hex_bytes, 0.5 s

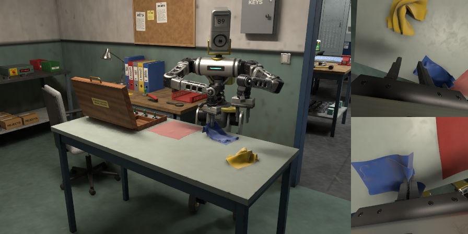R 212 616 1775, 0 100 0, -68 0 74, 3. L 345 510 1535, 1 100 0, -88 1 47, 40. Base. Camera 680, 0 30 95, 100 1 0

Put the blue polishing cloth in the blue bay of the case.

8137916CE800800800FE7800800800800800800A28800800800
